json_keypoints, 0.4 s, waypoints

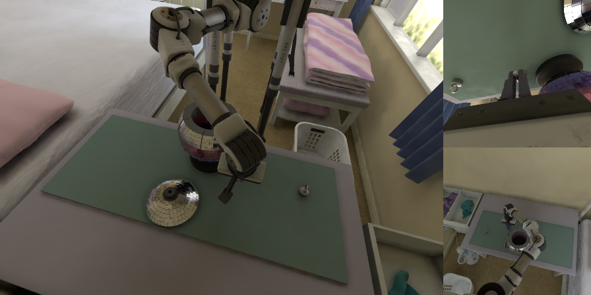R 733 98 87, -34 0 -94, 0 -100 0, 7. Base. Camera 1069 97 604, -64 -12 -76, -26 96 7
{"arm": {"points": [773.3, 97.1, 200.0, 733.0, 111.1, 87.1, 733.1, 83.9, 86.9]}, "base": [0.0, 0.0, 0.000]}

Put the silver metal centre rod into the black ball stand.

{"arm": {"points": [729.9, 127.1, 279.6, 735.2, 138.1, 159.8, 735.2, 118.1, 159.7]}, "base": [0.0, -0.1, 0.000]}
